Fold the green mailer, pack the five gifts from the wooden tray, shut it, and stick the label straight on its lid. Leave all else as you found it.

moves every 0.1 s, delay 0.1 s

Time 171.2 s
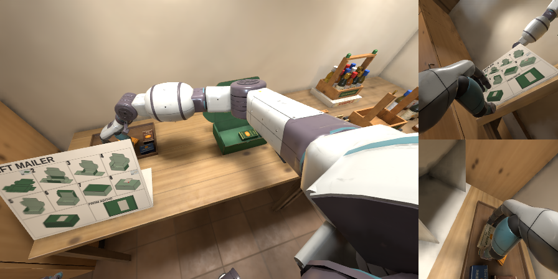C549 R394648367500600500400500496064t521514653i529598655m506599655e532578363 L394649244467550580519587454044t521474653i530410655m506410655e455605090 E465549

R532486516500505500500
R550480523500509500500e552486509
R561480522499512500500e561484507
R569481519499515500500e570485503
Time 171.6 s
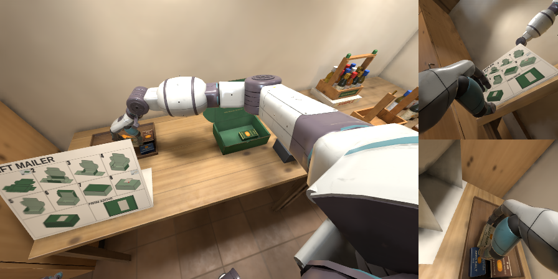C549 R412642374500600500400500507064t521514653i529598655m506599655e550573366 L394650244467550580519587454044t521474653i530410655m506410655e455605090 E465549

R571485513499518500500e572488498
R573490505499522499500
R574492499500524499500
R574495494500526499500
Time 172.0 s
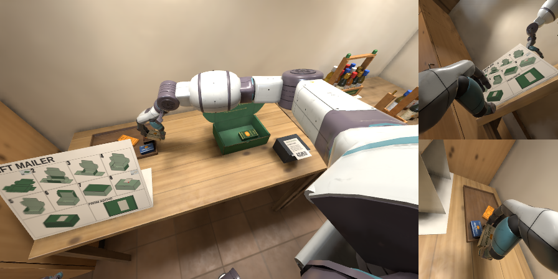C549 R441636377499600500407499536064t521514653i529598655m506599655e580569363 L394650244467550580519587454044t521474653i530410655m506410655e455605090 E465549

R574496493500526499500
R574498494499526499500e562488478
R574498497499526499500e559483476
R574499501499525499500e556481473
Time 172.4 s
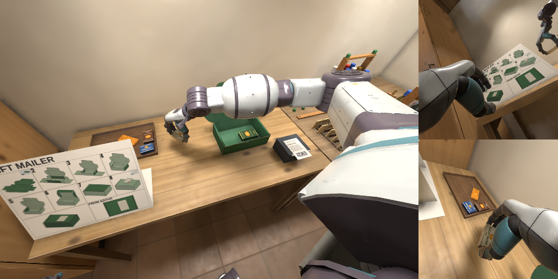C549 R471635375499600500426499567064t521514653i529598655m506599655e606565353 L394649244467550580519587454044t521474653i530410655m506410655e455604090 E465549

R574499507500523499500e554479471
R573501513500521498500e551477470
R572502518499519499500e546474469
R571502523499518499500
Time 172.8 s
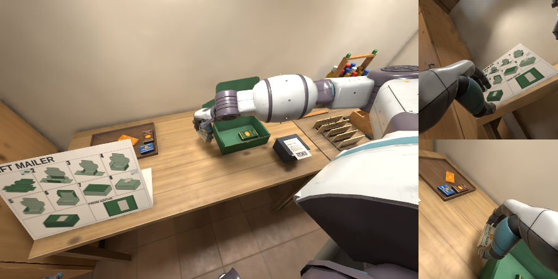C549 R497635378499600500446499584064t521514653i529598655m506599655e623559344 L394650244467550580519587454044t521474653i530410655m506410655e455605091 E465549

R569505526499516499500t500525497m501491498
R564510526500515499500
R556518524500513499500
R536531517500508499500
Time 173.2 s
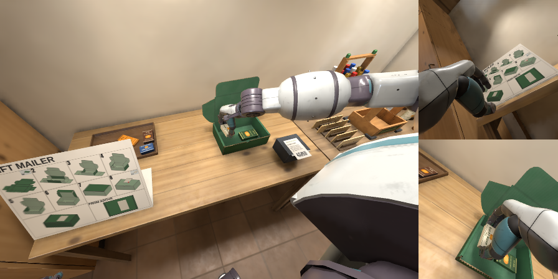C549 R527639389499600500468500595064t521514653i529598655m506599655e640547329 L394650244467550580519587454044t521474653i530410655m506410655e455605091 E465549

R515540511
R502544505500501499500
R499541503
R498531501
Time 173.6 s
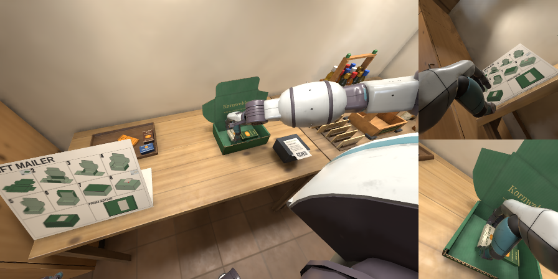C549 R531655392500600499471501596064t520514653i529598655m506599655e638551331 L394650244467550580519587454044t521474653i530410655m506410655e455605090 E465549

R499522500
R500511500
hold
hold
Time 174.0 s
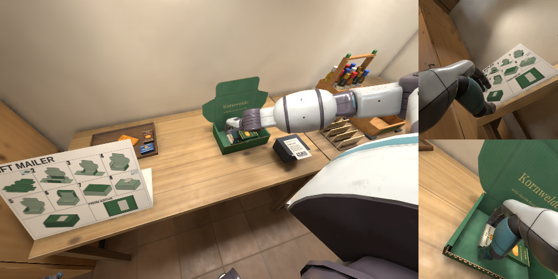C549 R531661392500600500471500596064t520514653i529598655m506599654e636554333 L394650244467550580519587454044t521474653i530410655m506410655e455605091 E465549

hold
Rt501519498i500488498m500493499
Rt500506500i500496500m500498500
Rt500499500i500501500m500501500
hold
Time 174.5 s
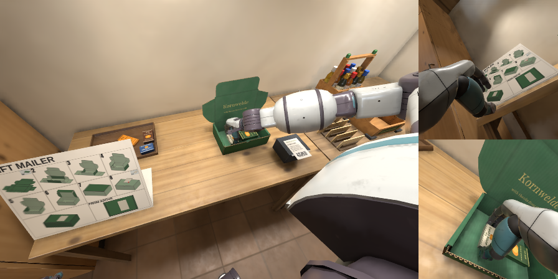C549 R531661392500600500471500596066t520512653i530598655m506599654e636554333 L394650244467550580519587454044t521474653i530410655m506410655e455605091 E465549

R500501500i500501500m500501500
Rt501500500i500501500m500501500
Rt500498500i500503500m500503500
Rt500494500i500509500m500507500
Rt500492500i500510500m500509500
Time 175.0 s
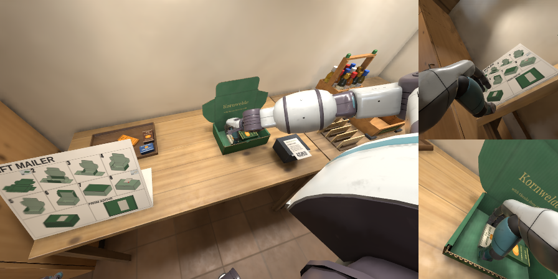C549 R531661392500600500471500596072t520510653i530602655m506602654e636554333 L394650244467550580519587454044t521474653i530410655m506410655e455605091 E465549

Rt501496500
Ri500502500
Rt501501500
hold
hold
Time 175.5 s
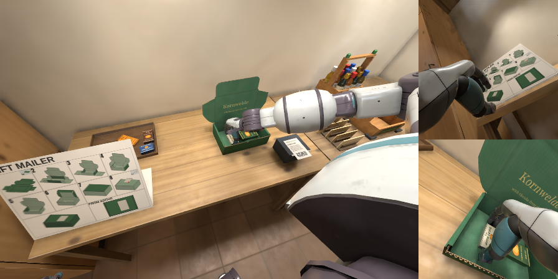C549 R531661392500600500471500596085t521505653i530610655m506610654e636554333 L394650244467550580519587454044t521474653i530410655m506410655e455605090 E465549

R500498500
R500488499
R500475499
R500458497
R498448494500499500500
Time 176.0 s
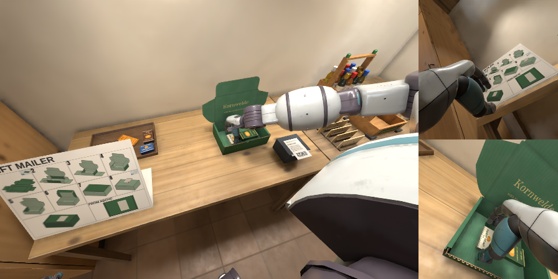C549 R531652392500600500471500596084t522505653i530610655m506610654e638550331 L394650244467550580519587454044t521474653i530410655m506410655e455605090 E465549

R480451486500494500500
R459464480500488500500
R441481475500483500500e477514522
R433491475499481500500
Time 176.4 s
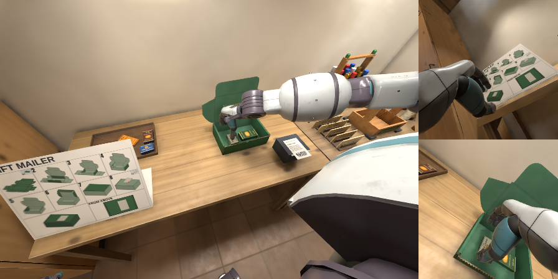C549 R517636385500600500458500591084t522505653i530610655m506610654e636550333 L394650244467550580519587454044t521474653i530410655m506410655e455605091 E465549

R430496477499479500500
R430498478499477500500
R429499482500474501500e456522530
R429500486500471501500e452519530
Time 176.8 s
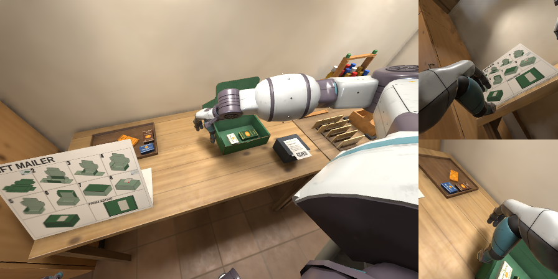C549 R488635376501600500431501573084t522505653i530610655m506610654e620560346 L394650244467550580519587454044t521474653i530410655m506410655e455605091 E465549

R429501492500468501500e449515529
R431504497500467501500e446513527
R433504502500466501500
R435505504500466501500
